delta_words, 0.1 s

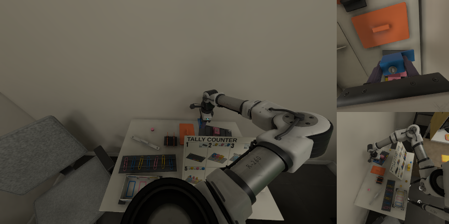R 225 587 479, 0 100 -1, 4 1 100, 52. Base. Camera 693, 0 71 71, 100 0 0

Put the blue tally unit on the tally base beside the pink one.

R right 22 down 4 near 3 cw 8 close 10
